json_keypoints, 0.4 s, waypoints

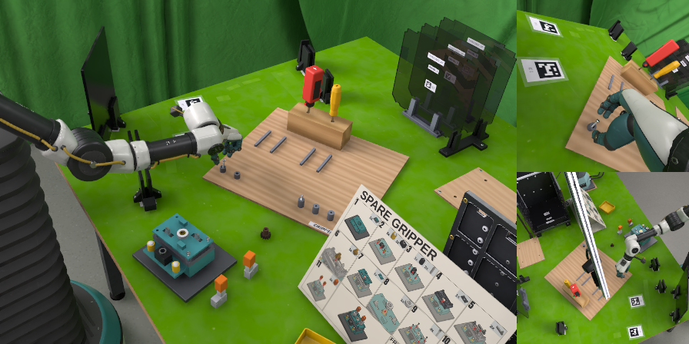R 623 -200 63, 0 0 -100, 96 29 0, 32, tips 15 23 125, 24 70 125, 6 70 125, -10 40 66, -21 39 59. Base. Camera -92 -1220 1088, 48 58 -66, 78 -62 3
{"arm": {"points": [623.6, -200.0, 183.3, 598.7, -207.7, 63.3, 648.2, -192.6, 63.2], "thumb": [15.3, 23.3, 124.5], "index": [23.6, 70.1, 125.2], "middle": [6.2, 70.0, 124.9], "ring": [-10.1, 40.1, 66.0], "little": [-21.2, 38.8, 59.2]}, "base": [0.0, 0.0, 0.000]}

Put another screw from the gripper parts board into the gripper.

{"arm": {"points": [624.8, -201.9, 166.8, 599.7, -209.3, 46.8, 649.4, -194.2, 46.7], "thumb": [15.3, 24.1, 124.3], "middle": [6.1, 70.6, 125.1], "ring": [-10.2, 40.1, 66.1], "little": [-21.0, 38.8, 59.3]}, "base": [0.1, -0.1, 0.000]}
